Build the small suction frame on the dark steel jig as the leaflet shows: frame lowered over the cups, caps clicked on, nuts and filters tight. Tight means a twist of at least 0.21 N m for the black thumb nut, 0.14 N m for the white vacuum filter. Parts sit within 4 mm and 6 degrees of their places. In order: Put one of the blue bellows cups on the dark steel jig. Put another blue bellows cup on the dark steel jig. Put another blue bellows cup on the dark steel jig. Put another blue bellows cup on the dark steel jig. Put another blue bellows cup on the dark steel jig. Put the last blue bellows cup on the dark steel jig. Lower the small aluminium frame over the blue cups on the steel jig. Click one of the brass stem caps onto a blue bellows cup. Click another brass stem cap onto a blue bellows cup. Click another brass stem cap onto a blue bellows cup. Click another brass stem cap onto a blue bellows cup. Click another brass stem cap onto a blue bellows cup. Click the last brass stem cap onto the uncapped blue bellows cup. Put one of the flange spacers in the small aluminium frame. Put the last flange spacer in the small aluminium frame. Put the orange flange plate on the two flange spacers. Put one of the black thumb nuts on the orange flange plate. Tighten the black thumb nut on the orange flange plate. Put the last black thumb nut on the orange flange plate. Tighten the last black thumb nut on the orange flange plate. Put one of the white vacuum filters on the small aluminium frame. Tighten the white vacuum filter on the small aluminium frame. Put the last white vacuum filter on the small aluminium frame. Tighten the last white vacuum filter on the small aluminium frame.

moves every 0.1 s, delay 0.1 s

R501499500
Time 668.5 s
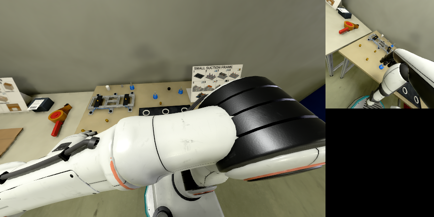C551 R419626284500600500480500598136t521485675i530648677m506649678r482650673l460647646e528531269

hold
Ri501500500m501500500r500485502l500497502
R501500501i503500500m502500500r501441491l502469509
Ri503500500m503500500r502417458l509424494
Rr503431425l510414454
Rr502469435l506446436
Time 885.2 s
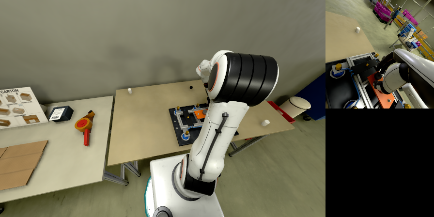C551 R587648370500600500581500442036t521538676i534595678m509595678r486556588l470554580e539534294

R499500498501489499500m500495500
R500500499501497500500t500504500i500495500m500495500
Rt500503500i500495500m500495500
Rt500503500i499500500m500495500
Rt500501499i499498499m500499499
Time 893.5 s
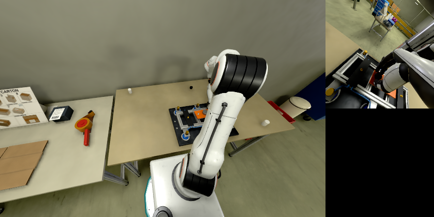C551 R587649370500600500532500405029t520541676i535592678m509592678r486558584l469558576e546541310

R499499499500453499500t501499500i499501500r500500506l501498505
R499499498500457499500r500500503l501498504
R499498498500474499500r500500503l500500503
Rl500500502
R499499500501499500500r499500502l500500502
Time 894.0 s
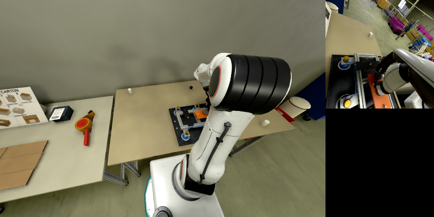C551 R587648370500600500589500454035t521538676i534595678m509595678r486557592l470556583e538534293

Rt500502500i500497500m500498500
Rt500504500i500495500m500495500r500500501
Rt500504500i500495500
Rt500504500i500495500m500495500
Rt500504500i500495500m500495500
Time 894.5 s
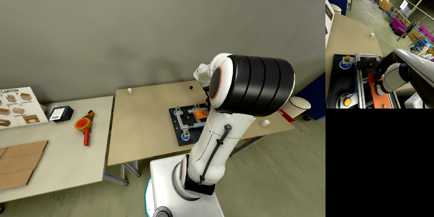C551 R586648370500600501589500454027t521542676i534590678m509590678r486557594l469556585e538533292

Ri500498500m500495500
R500500500t500499500m500499500
Rt501504499i499497499m500498499r500500499l501500499
Rt501509497i499494498m500496497r500500496l501500496
Rt501512497i499493498m500494497
R500500500500503500500r500500496l501501496
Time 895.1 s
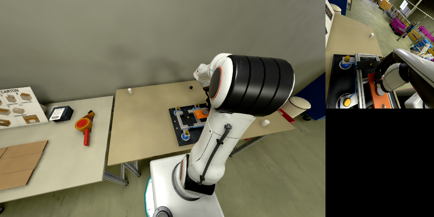C551 R587648370500600501589500454021t521545676i534587678m509588677r486557591l470556581e538534292

R500499500500519500500r500500496l501501496
R500499500500536500500r500500496
R500500500499544500500r500501496l500501497
R500500500499545500500r500501496l500501497
R500500499500545501500
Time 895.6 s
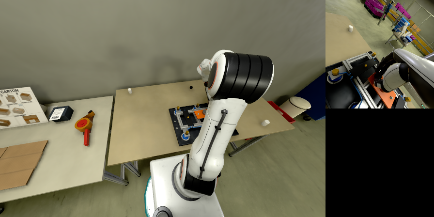C551 R587648370501600500546500411021t521545676i534587678m509588677r486557585l470558576e543539307

R500499499500546501500r499501496l500501497
R501499500500546501500
R501500500500543501500t501508498i499495499m499496499
R500499499501528501500t500502500i500498500m500498500r500500501l500499501
R500499499501508501500t500499500i500501500m500501500r501499502
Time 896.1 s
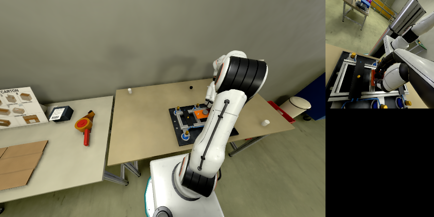C551 R587649371501600499474499404021t521545676i534588678m509589678r486558581l469559573e552546316

R499499499501484500500t500498500
R499500499500464500500t500498499i500502499m500502499r500500501l501500501
R499499499500455500500t500497500i500502500m500502500
R499498500500453500500t500495500i500506500m500505500r500500502l501500502
R500498500500454499500r500499503l501498504
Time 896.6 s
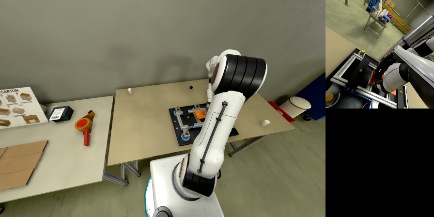C551 R587648371499600500531500405030t521541676i534592678m509592678r486557584l470558576e546541310

R500499499500455499500r500498504l501497504
R499499498500454499500r499499503l501497504
R499499497500457499500t500502501i500496500m500498501r499501507l500500506
R499499498500472499500t500504501i500494500m500496501
R499499499501488499500i500494500m500495500
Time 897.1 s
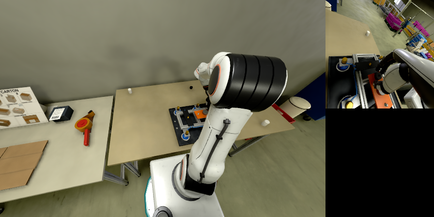C551 R587649370500600500588500452031t521540677i534592678m509593678r486557592l470555584e539534294

R500499500t500506500i500494500m500494500l500500501
Rt500506500i500494500m500494500
Rt500506500i499499500m500499500
Rt501505498i499497499m500498498
Rt501510497i499495498m500495497r500501496l501501497
Rt501513496i499492498m499493497r500500496l501501496
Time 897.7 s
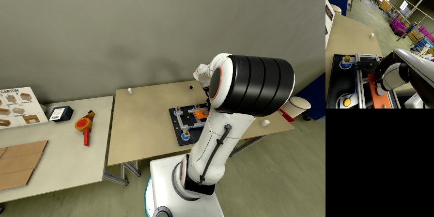C551 R587648370500600500589500454023t521544677i534588679m509589678r486557593l470555585e538534292

R500499499500503500500r500500496
R500499500500519500500t501513497i499492498m500493498r500500496l501501496
R500499500500536500500t501512497i499493498m500494498r500501496
R500499500500544501500t501510497i499494498m500495498r500501496l501501497
R501499500500546501500t502511497i498494498r500501496l500501497
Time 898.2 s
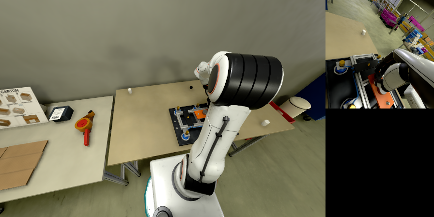C551 R587648370501600501567500425021t520545677i535587679m509588678r486558586l470557578e542538303

R501500500500546501500t503513497i498493498m500494498r500501496l500500497
R500499500500545501500r500501496l500501497
R500499499500545501500l500501497
R500499499500542501500t502510497i499494498m500495498
R500499500500528501500t500503499i500498499m500498499r500500501l500499501
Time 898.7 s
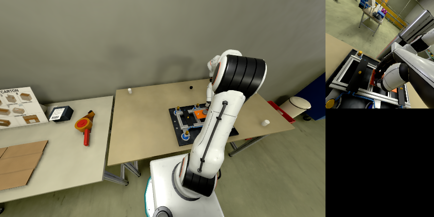C551 R587649370501600500487500401021t521545677i534587679m509588678r486559581l469559573e552546315

R500499499501509501500t499499500i500501500m500501500l500499502
R499499499501484501500t500498500m500501500
R499499499501463500500t500498500i499502500m500502500
R498499499500454500500t500498500i500502500m500503500
R499499499500453500500t500495500i500506500m500506500r500499502l501499502
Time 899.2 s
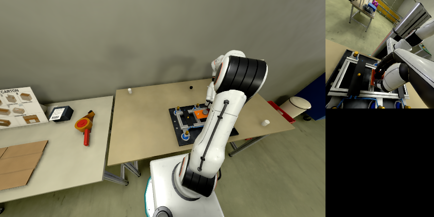C551 R587649371500600500506500400026t520543677i534590679m509590678r486559582l469558575e548543312

R499499499500453499500t501495500i500506500r500497504l501498505
R499499498500454499500m500503500r500497505l501498506
R499499498500453499500r500498504l500499505
R500499499500456499500i499500500r500500503l501499503
R499498499500473499500r500500503l500500503
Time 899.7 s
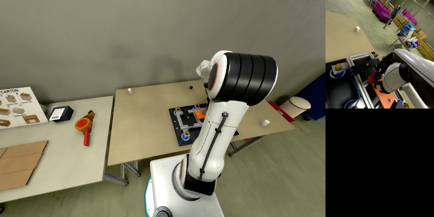C551 R587649370499600500575501434037t521538677i534596679m509596678r486556588l470556581e540536299

Rr500500503
Rl500500502
Rt500504500i500495500m500496500r499502503
Rt500506500i500492500m500494500
Ri500492499m500494499
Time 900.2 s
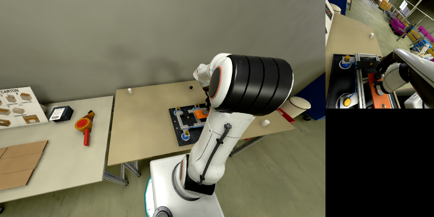C551 R586649370500600500589500454035t521539677i533595679m509595678r486556592l469555584e538534292

Rt500505499i500492499m500494499
R500500499t500505500i500498499m500494500
Rt500499500i500498499m500499500
Rt500504499i499496499m500499499r500500499l501500499
R500500500500499500500t501509497i499494498m500497497r500500496l501501496
R500500500500502500500m500497498
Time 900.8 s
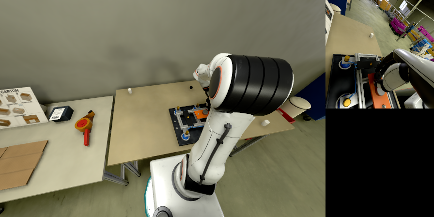C551 R586649370500600500589500454023t521544677i534588678m509588678r486557593l470555584e538534292

R500499500501519500500i499494499m500496499r500500496l501501496
R501499500501537500500i499494499r500500496l501501496
R501500500500544500500t501509498r500501496
R501500500499546501500t502510498i499493498m499495498r500501496l500501497
R501500500500546501500t502512497r500501496l500501497
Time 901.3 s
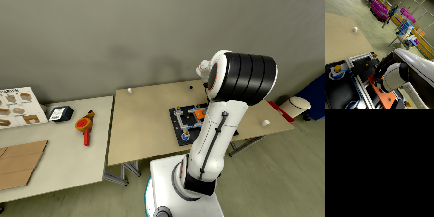C551 R587649370501600501553500415021t521545676i534587678m509588678r486558586l470557578e544539307

R500500500500545501500m500494498r500501496l500501497
R500500499500545501500r500501496l500501497
R501500499500543501500t502509498i499495499m500496499r500501498
R501499499500529501500t500503499i500498499m499499499r500500501l500500501
R501499499501509501500t500499500i500501500m499501500r500499502
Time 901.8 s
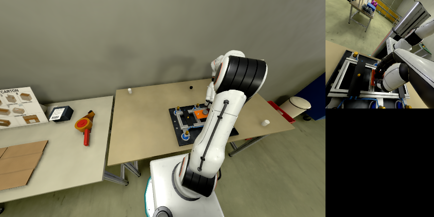C551 R587649370501600499474500403021t521545676i534587679m509588678r486559581l469559573e553546316

R500499499501484501500t500499500i500501500m500501500
R499499499500464500500t500498500i500502500m500502500r500500501
R499500499500456500500t500498500i500503500m500503500
R499499499500454500500t500494500i500507500m500506500r500500502l501499502
R500498498500454499500i499506500r500499506l500499502
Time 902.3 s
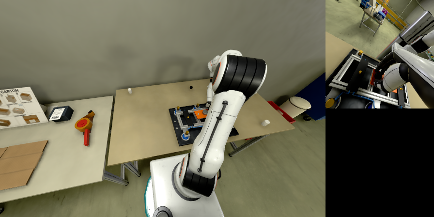C551 R587649370499600500522500402028t520542676i534590679m508592678r486558583l469558575e546541310

R499498499500454499500l501497505
R499498499500454499500t501499500r500500506
R499498498500457499500t501504500i500495499m500497500r499500506l501499507
R498498498501472499500t501505500i500493499m500495500
R499499498501488499500m500495500
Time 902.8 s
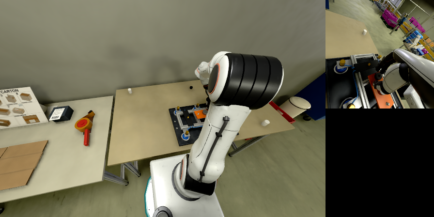C551 R587649370500600500586500450032t521540676i534593678m508594678r486557593l470555583e538534293

Rt500504500i500496500m500495500
Rt500499500i500496500m501495500
Ri500496500m501495500
Ri500501500m500498500
Rt500505499i500498499m500498499r500500499l500500499
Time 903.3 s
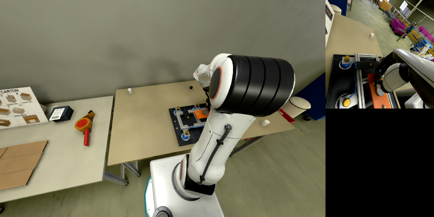C551 R587648370501600500589500454025t521541676i534588678m509587678r486557594l470556585e538533292

Rt501511498i499496499m499496498r500500496l500500496
R499499500500503500500t500508498i499497499m500497498l501501496
R500499500500519500500t500507498i499497499r500500496l501501496
R500499501500536501500t500507498i499496498m500496498r500500496l501501496
R500499501500544501500t501508498r500500496
R501499500500546500500t502509498i499495499m500495498r500501496l501501497
